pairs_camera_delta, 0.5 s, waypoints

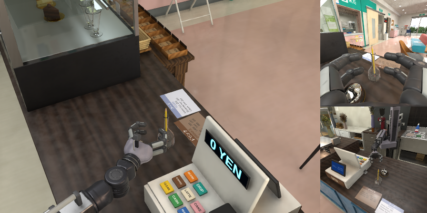R -22 80 1204, 43 -59 69, 90 29 -31, 45, tips 18 -31 131, 18 30 131, -18 30 131, -18 -30 131. Camera 1036, 1 -75 -66

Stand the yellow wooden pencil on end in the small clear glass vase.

done
